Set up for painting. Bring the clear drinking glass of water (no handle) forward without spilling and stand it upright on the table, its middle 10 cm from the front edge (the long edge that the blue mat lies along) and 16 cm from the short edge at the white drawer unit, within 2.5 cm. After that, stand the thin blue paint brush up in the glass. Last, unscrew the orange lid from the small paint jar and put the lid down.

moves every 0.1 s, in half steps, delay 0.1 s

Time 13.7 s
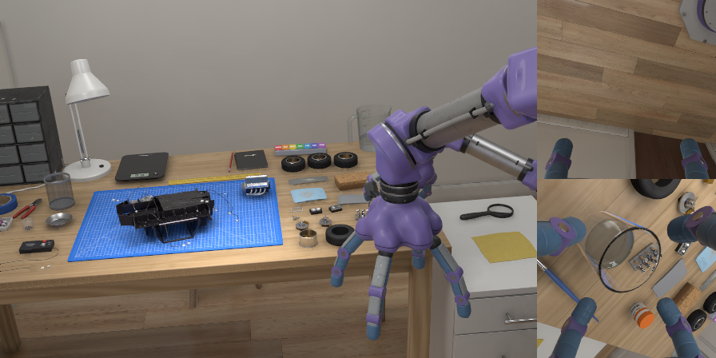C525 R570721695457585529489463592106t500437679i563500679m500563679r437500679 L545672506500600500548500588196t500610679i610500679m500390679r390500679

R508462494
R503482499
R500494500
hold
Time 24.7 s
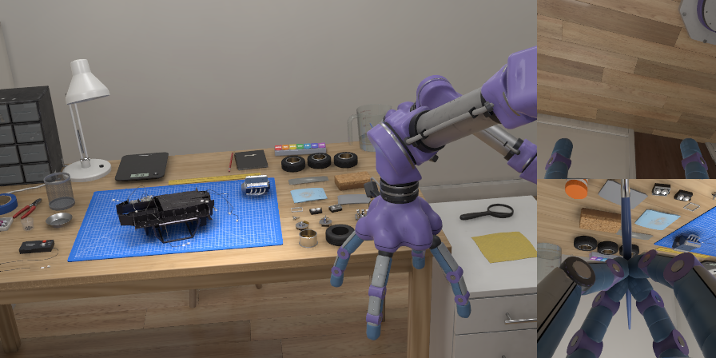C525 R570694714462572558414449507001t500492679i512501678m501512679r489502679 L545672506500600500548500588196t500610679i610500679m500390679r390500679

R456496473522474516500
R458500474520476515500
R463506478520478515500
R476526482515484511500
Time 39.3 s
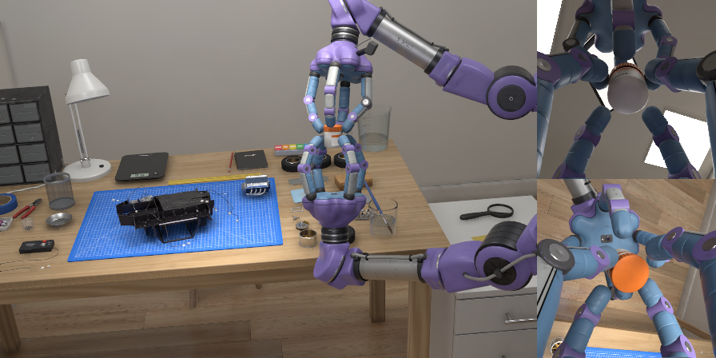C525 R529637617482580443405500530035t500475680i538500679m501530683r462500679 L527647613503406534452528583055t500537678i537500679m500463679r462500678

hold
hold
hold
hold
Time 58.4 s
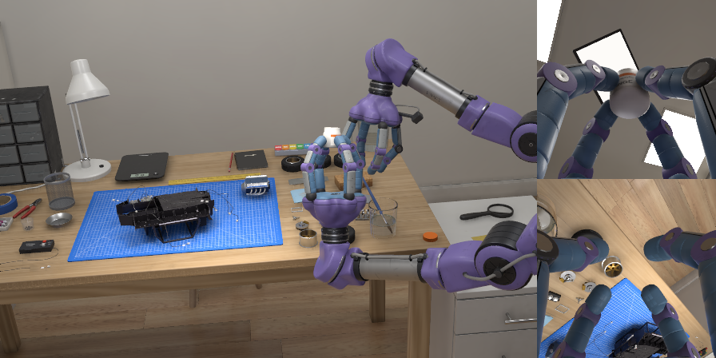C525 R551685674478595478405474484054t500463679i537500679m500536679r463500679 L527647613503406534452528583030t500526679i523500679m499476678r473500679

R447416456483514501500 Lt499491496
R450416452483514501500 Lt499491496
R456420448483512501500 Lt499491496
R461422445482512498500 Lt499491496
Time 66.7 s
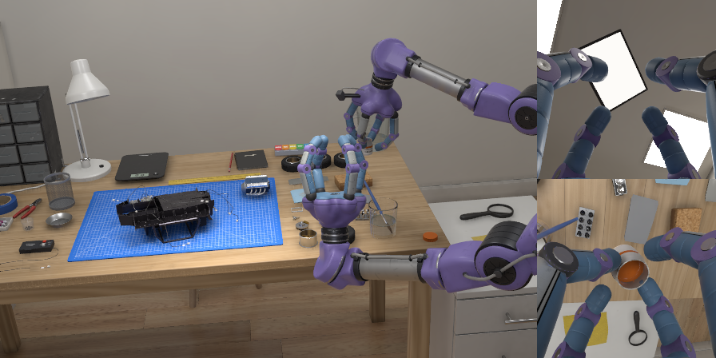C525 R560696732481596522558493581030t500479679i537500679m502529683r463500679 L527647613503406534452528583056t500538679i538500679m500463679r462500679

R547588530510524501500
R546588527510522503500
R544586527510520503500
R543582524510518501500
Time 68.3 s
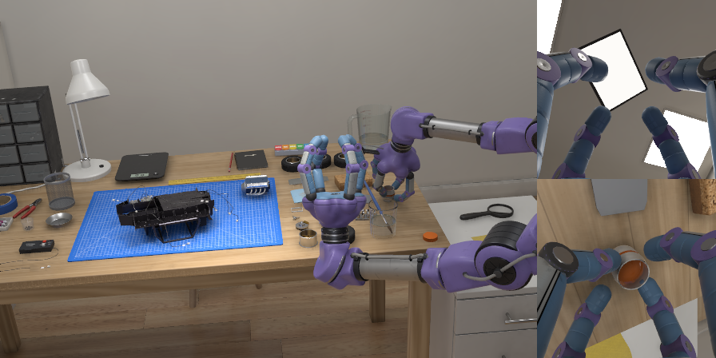C525 R577740746487592538579487559030t500479679i537500679m502529683r463500679 L527647613503406534452528583056t500538679i538500679m500463679r462500679

hold
hold
R502502501t500499500m500497499
Rm500499500
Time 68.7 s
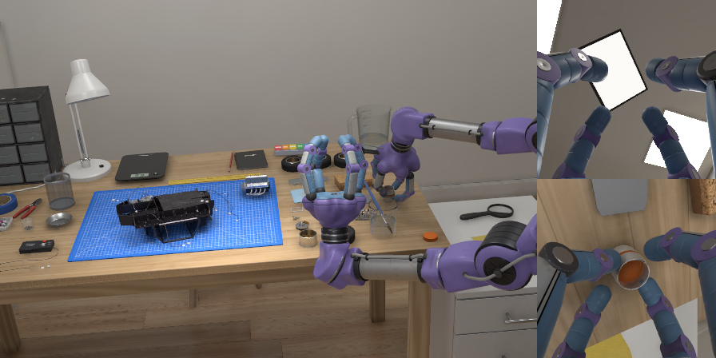C525 R577740746487592538579487559030t500479679i537500679m502529683r463500679 L527647613503406534452528583056t500538679i538500679m500463679r462500679

Ri501500500m500501500r499500500
Rt500498500i504500500m500504500r496500500
Rt500495500i506500500m500506500r494500500
Rt500483499i511500500m499514497r489500500
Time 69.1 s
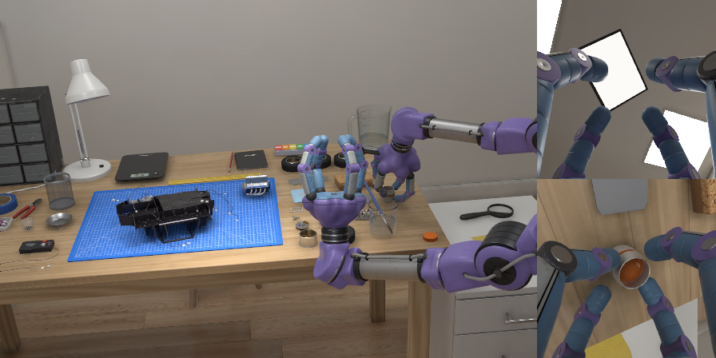C525 R577741747487592538579487559033t500478679i538500679m502530683r462500679 L527647613503406534452528583056t500538679i538500679m500463679r462500679

Ri506500500m498510497r494500500
Rt500489500i501500500m498506497r499500500
Rt500497500i494500500m499501498r505500500
Ri493500500m499499499r507500500
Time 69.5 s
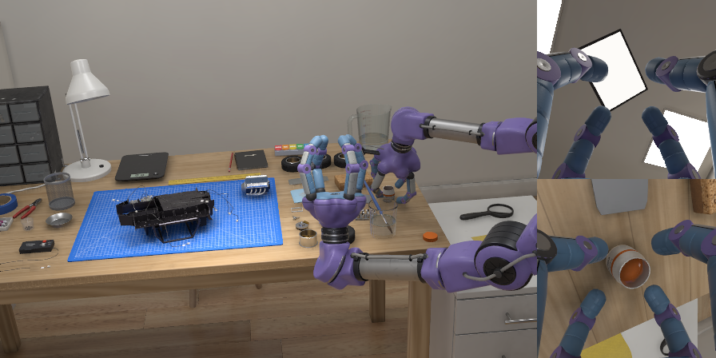C525 R577741747487592538579487559059t500462679i545500679m501540680r454500679 L527647613503406534452528583056t500538679i538500679m500463679r462500679

hold
Rm500499500
R500498500m500499500
R501492498
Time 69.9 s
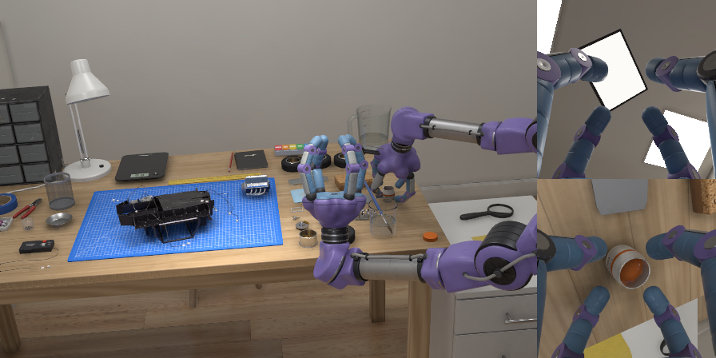C525 R577741747487592538579487559059t500461679i539500679m500540679r461500679 L527647613503406534452528583056t500538679i538500679m500463679r462500679

R501484496
R502470492
R503454490
R505444485
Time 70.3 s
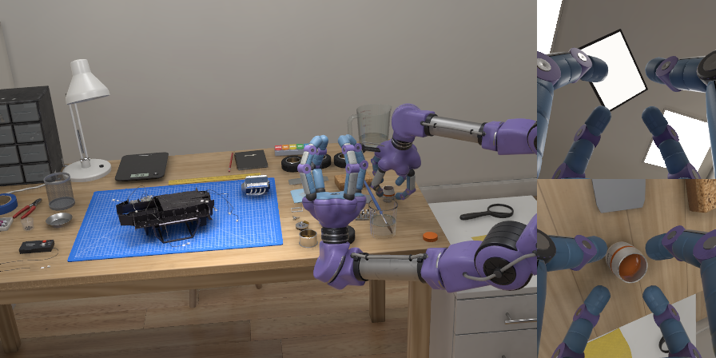C525 R577737746487592538579487559058t500461679i539500679m500539679r461500679 L527647613503406534452528583056t500538679i538500679m500463679r462500679

R507440479
R509434467
R514430456
R517430449
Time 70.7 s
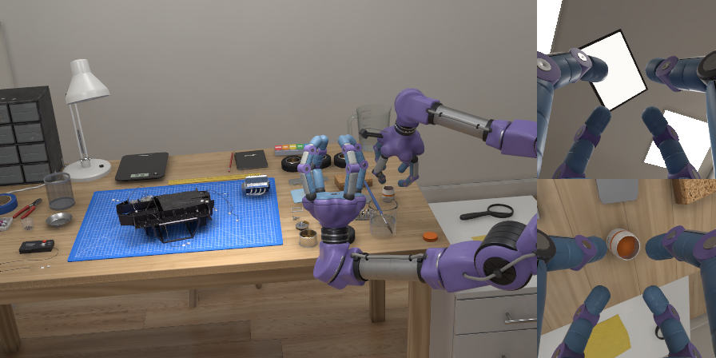C525 R578726742487592538579487559058t500461679i539500679m500539679r461500679 L527647613503406534452528583056t500538679i538500679m500463679r462500679

R517434447
R512450458
R509468473
R504484489
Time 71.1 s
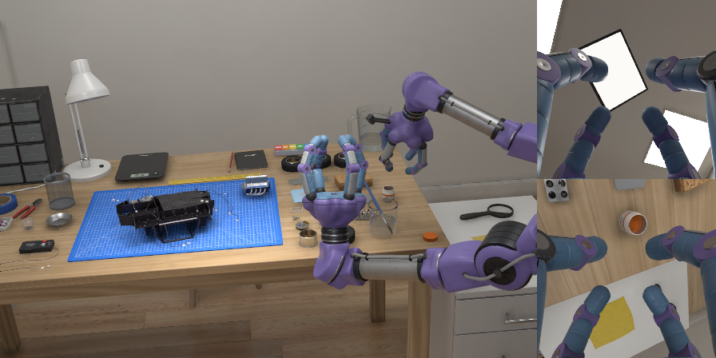C525 R582711731487591538579487559058t500461679i539500679m500539679r461500679 L527647613503406534452528583056t500538679i538500679m500463679r462500679

hold
hold
hold
hold
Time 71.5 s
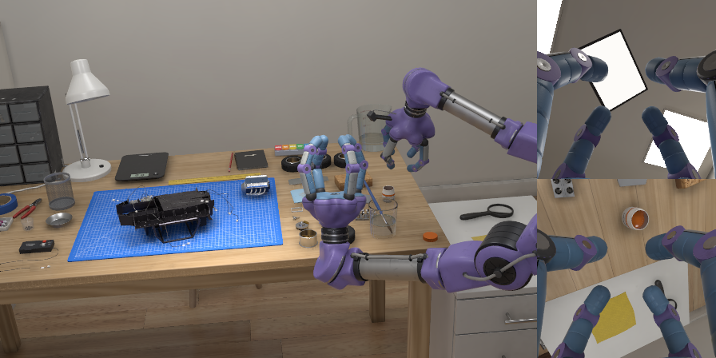C525 R583708729487592538579487559058t500461679i539500679m500539679r461500679 L527647613503406534452528583056t500538679i538500679m500463679r462500679

hold
hold
hold
hold
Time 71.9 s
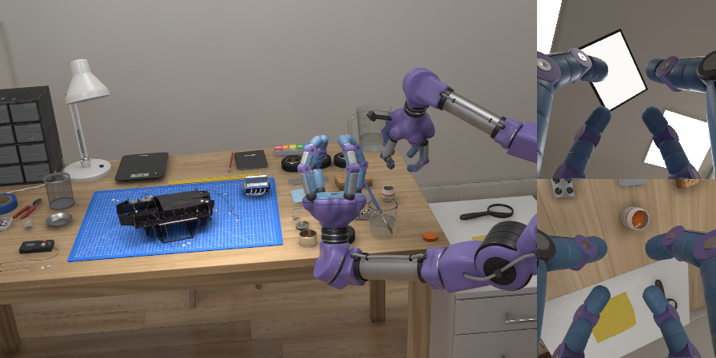C525 R583708729487592538580487559058t500461679i539500679m500539679r461500679 L527647613503406534452528583056t500538679i538500679m500463679r462500679

hold
hold
hold
hold
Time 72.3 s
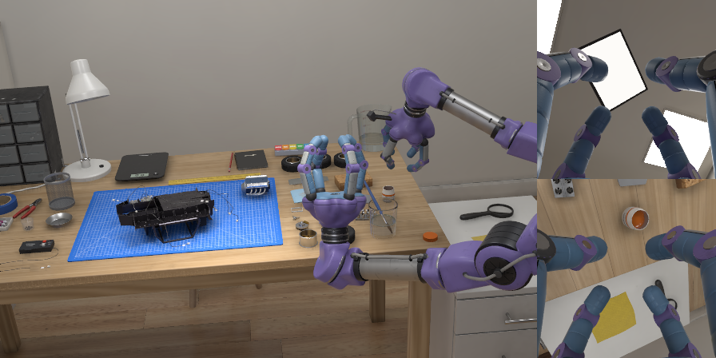C525 R583708729487592538580487559058t500461679i539500679m500539679r461500679 L527647613503406534452528583056t500538679i538500679m500463679r462500679

hold
hold
hold
hold
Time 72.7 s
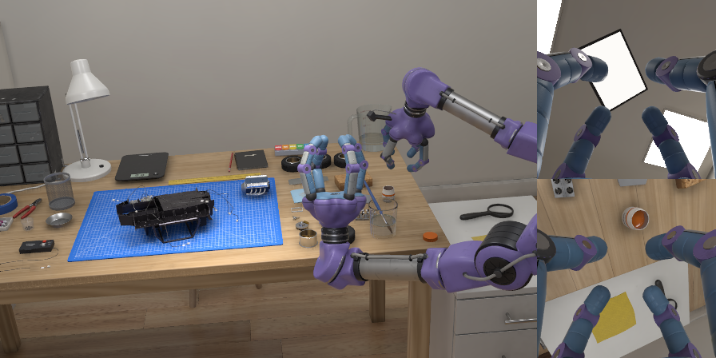C525 R583708729487592538580487559058t500461679i539500679m500539679r461500679 L527647613503406534452528583056t500538679i538500679m500463679r462500679

hold
hold
hold
hold
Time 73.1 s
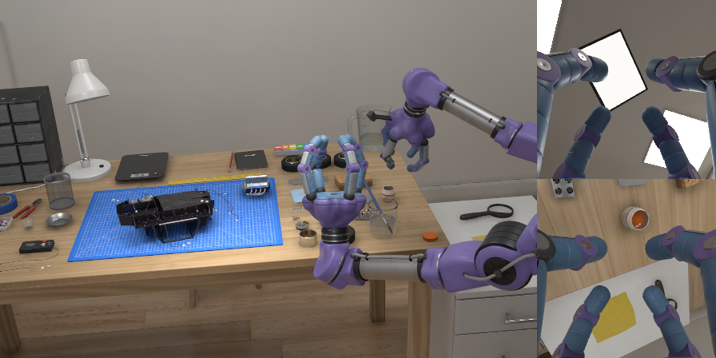C525 R583708729487592538580487559058t500461679i539500679m500539679r461500679 L527647613503406534452528583056t500538679i538500679m500463679r462500679

done
